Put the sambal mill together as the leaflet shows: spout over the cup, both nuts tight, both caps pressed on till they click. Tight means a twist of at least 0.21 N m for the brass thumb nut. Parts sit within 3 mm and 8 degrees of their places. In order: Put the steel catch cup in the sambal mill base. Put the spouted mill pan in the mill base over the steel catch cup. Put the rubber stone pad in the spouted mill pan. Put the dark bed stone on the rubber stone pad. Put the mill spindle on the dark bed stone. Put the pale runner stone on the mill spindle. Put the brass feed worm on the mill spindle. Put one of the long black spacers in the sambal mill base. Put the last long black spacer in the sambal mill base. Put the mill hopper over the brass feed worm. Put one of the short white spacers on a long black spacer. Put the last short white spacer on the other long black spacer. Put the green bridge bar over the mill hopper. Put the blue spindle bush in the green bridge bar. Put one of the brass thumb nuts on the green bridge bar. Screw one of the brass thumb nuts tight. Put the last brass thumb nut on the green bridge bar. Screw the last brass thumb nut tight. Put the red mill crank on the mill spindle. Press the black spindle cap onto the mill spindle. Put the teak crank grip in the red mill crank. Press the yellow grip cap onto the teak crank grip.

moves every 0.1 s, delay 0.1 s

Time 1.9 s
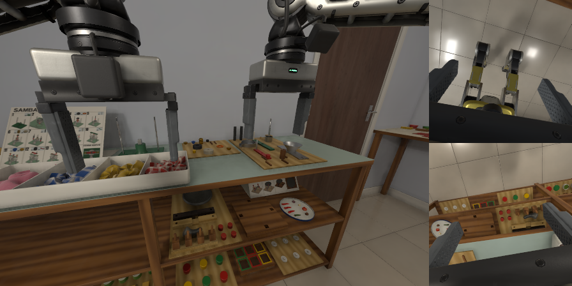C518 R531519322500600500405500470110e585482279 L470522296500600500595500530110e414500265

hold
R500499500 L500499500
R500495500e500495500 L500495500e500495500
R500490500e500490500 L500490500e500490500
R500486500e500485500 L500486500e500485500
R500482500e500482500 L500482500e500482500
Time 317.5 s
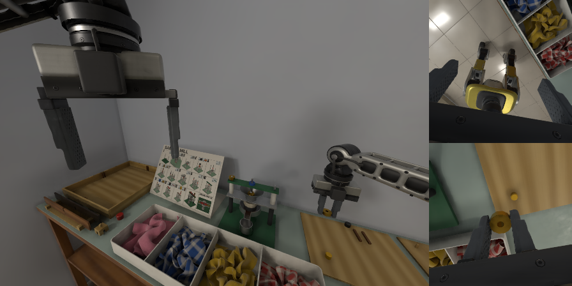C518 R593594352500600500592500460026e618544282 L470521297500600500595500530110e415500265

R457476523e476499534
R457477522
R458478522
R461480521
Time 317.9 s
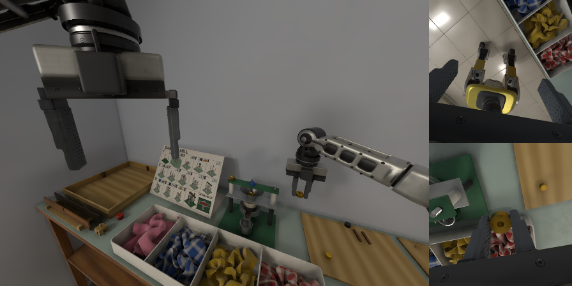C518 R574584362500600500592500460026e607544297 L470521297500600500595500530110e415500265

R468483518
R476486514
R483490509
R487494506
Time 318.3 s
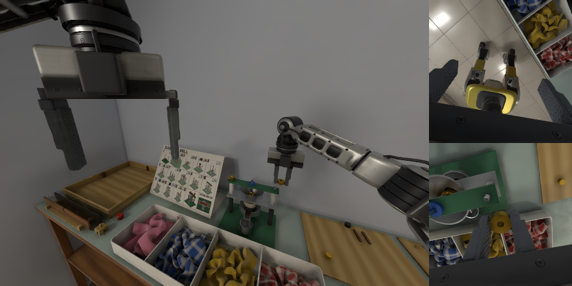C518 R561576369500600500592500460026e595542308 L470521297500600500595500531110e415500265

R493497503
R498499501
hold
hold
R503504507
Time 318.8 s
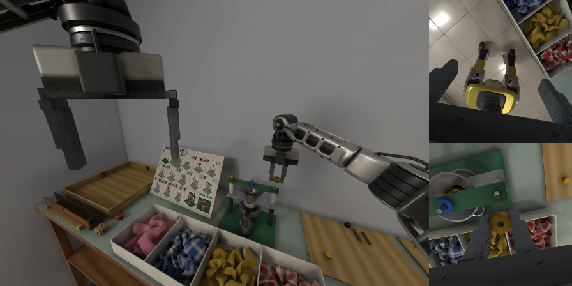C518 R558575370500600500592500460026e592541310 L470521297500600500595500530110e415500265

R505508514
R505511513
R503511507
R501510503
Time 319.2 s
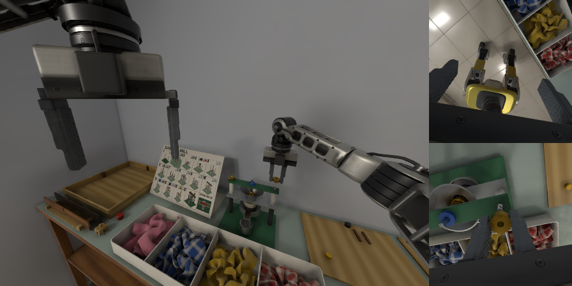C518 R560579375500600500592500460026e590542311 L470521297500600500595500531110e415500265

R500508502
R500506501
R500505500
R501503500
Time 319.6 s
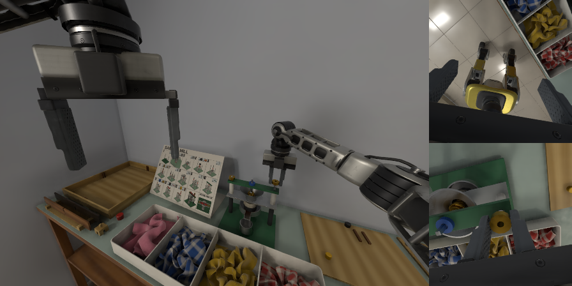C518 R560582375500600500592500460026e590543311 L470521297500600500595500531110e415500265

R501502500
R500501500
R499501501
R499501500
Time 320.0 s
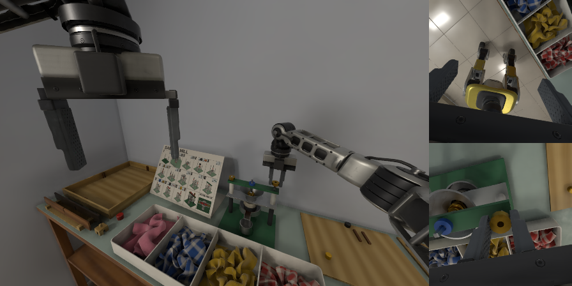C518 R560583375500600500592500460026e590543311 L470521297500600500595500531110e415500266

R500501499
R500501500
R501501501
R500502501
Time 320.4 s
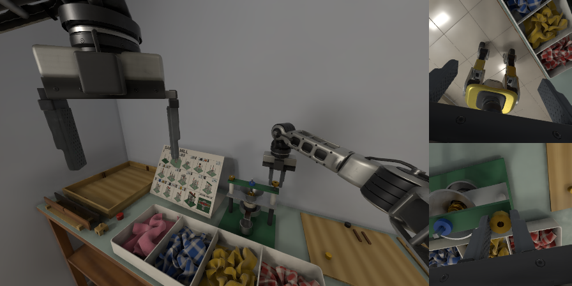C518 R560584375500600500592500460026e590544311 L470521297500600500595500531110e415500265

R500503501
R500503501
hold
hold
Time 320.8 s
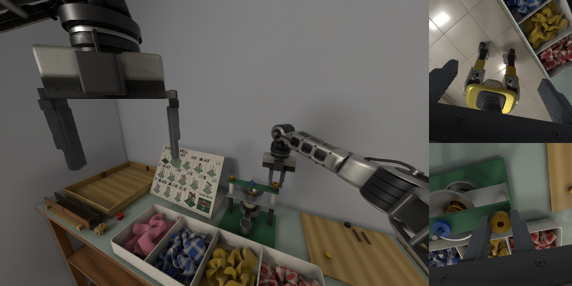C518 R560584376500600500592500460026e590544311 L470521297500600500595500530110e415500266

hold
R500503501
R500506500
R500506500
R500504501
R500502501
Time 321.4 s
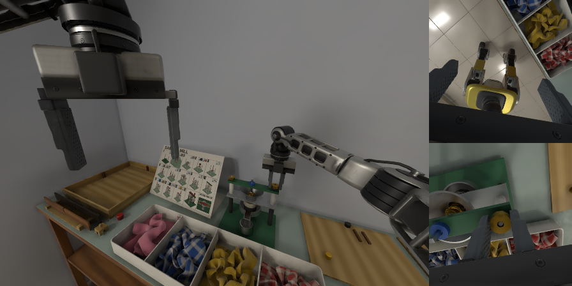C518 R560586375500600500592500460026e590545311 L470521297500600500595500531110e415500265

hold
hold
R500502501500508500500
R500502501500518500500
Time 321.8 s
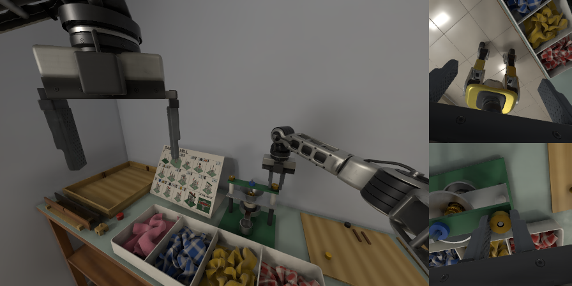C518 R560586375500600500591500459026e590545311 L470521297500600500595500530110e415500266

R500502501500530500500
R500502501500541500500
R500502501500547500500
R500502501500548500500
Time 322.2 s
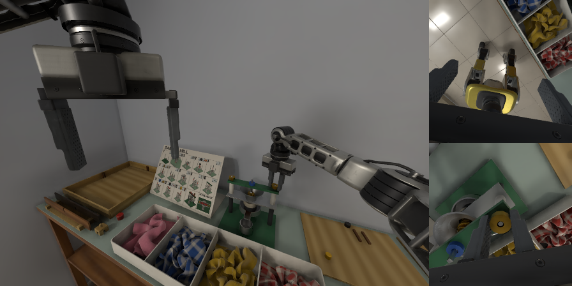C518 R560586375500600500560500420026e590545311 L470521297500600500595500531110e415500266

R500502501500548500500
R500502501500548500500
R500502501500548500500
R500502501500548500500
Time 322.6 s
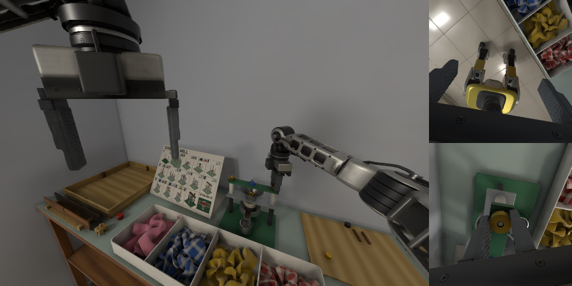C518 R560586375500600500491500400026e590546311 L470521297500600500595500531110e415500266

R500502501500548500500
R500502501500544500500
R500502502500528500500
hold
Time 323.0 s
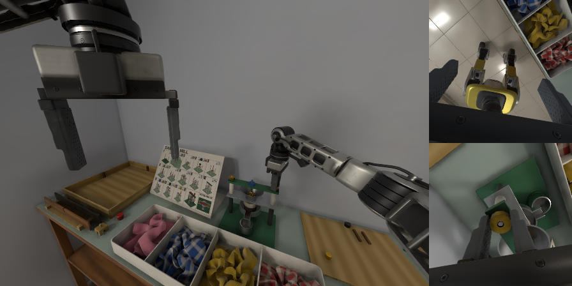C518 R560586375500600500432500426026e590547311 L470521297500600500595500531110e415500266

hold
hold
R500502502501500500514
R500502502501500500508
hold
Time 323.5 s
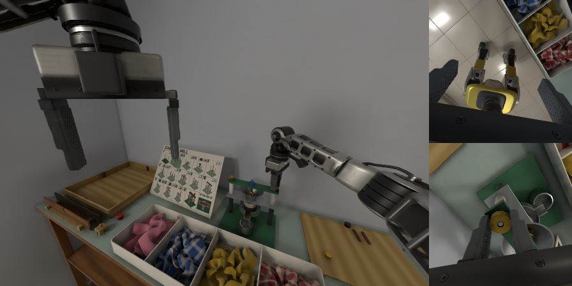C518 R560586375500600500430500429026e590547311 L470521297500600500595500530110e415500266

hold
hold
hold
hold
hold
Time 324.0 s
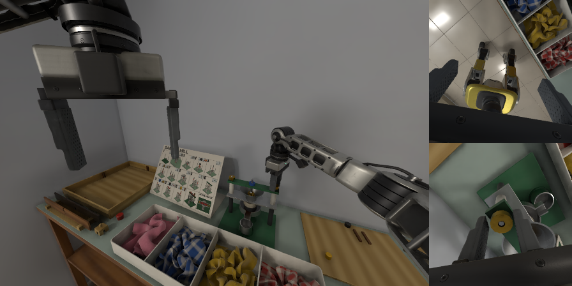C518 R560587376500600501429501429034e590547311 L470521297500600500595500531110e415500265

R500499499500496500500
R500499499500489500500
R500499500500476500500
R500499500500459500500
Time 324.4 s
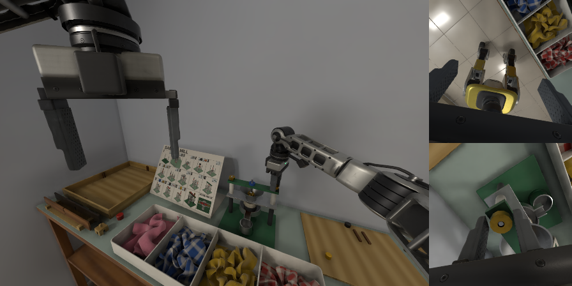C518 R560587375500600501435501424034e590547311 L470521297500600500595500531110e415500265

R500500500500449500500
R500500500500447500500
R500500500500447500500
R500500500500446500500
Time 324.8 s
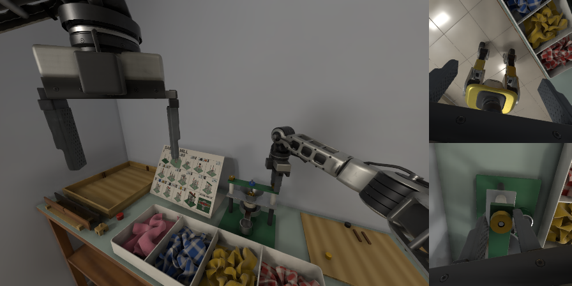C518 R560587375500600501500501400034e590546311 L470521297500600500595500530110e415500265

R500500500500446499500
R500500500500446499500
R500500500500446500500
R500500500500447500500
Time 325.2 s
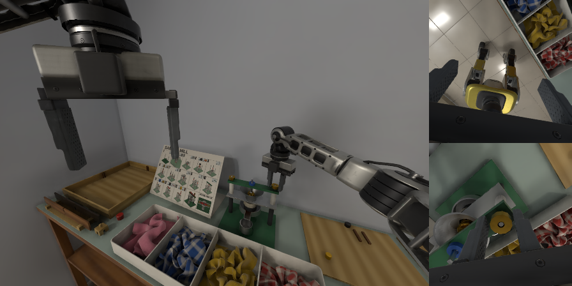C518 R560587375500600500574500433034e590546311 L470521297500600500595500530110e415500265

R500500500500447500500
R500499500500446500500
R500499500500446500500
R500500500500446500500
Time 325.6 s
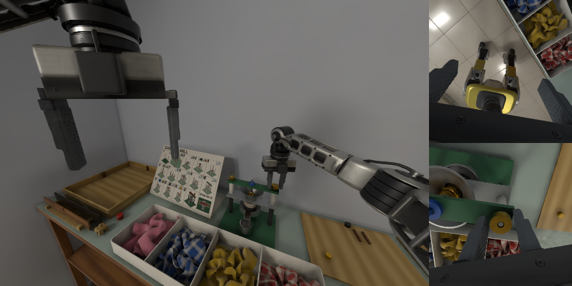C518 R560586375500600500600500508034e590545311 L470521297500600500595500531110e415500265

R500500501500446500500
R500500501500446500500
R500500500500447500500
R500500499500447500500
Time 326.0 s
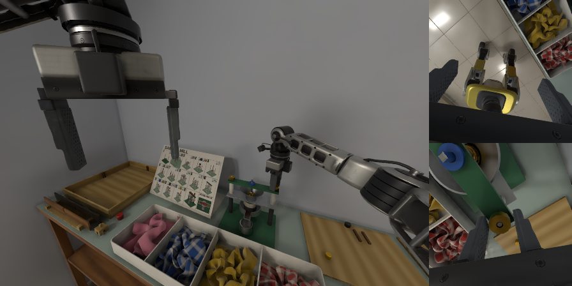C518 R560586376500600500561500579034e590544311 L470521297500600500595500531110e415500265

R500500500500446500500
R500501500500446500500
R500501500500446500500
R501500500500446500500
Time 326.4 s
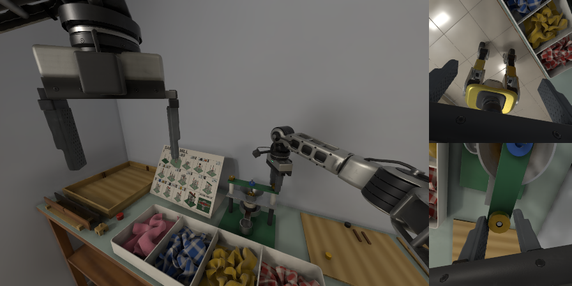C518 R560587375500600500484500599034e590544311 L470521297500600500595500531110e415500265

R500499500500446500500
R500500500500447500500
R500500500500447500500
R500500500500446500500e501495500
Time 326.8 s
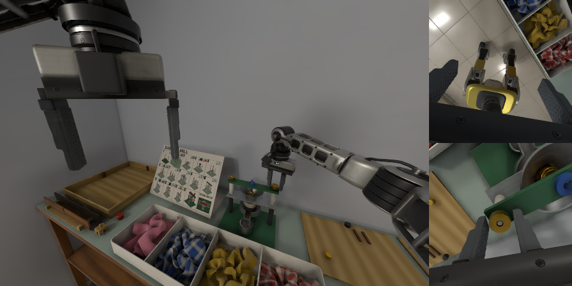C518 R560587375500600500417500555034e591544311 L470521297500600500595500531110e415500265

R500500500500458500500
R500500500500480500500
hold
hold
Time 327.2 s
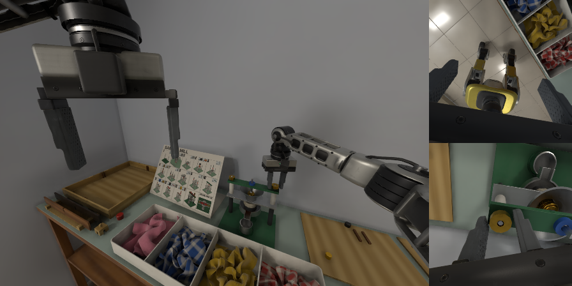C518 R560586375500600500400500500034e591542311 L470521297500600500595500531110e415500265

R500500500500501500465
hold
hold
hold
